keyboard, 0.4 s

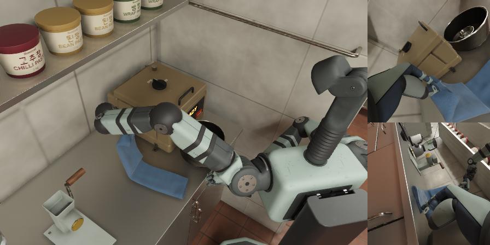R 155 1037 678, -53 83 19, -84 -49 -22, 0, tips 18 37 68, 14 40 104, 5 37 63, -8 34 56. L -179 846 791, 0 100 0, -40 0 -91, 0, tips 14 -29 105, 16 -45 106, 5 -38 53, -8 -36 47. Camera 1086, 3 71 71, 100 -5 0

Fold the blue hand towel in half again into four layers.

L> a1
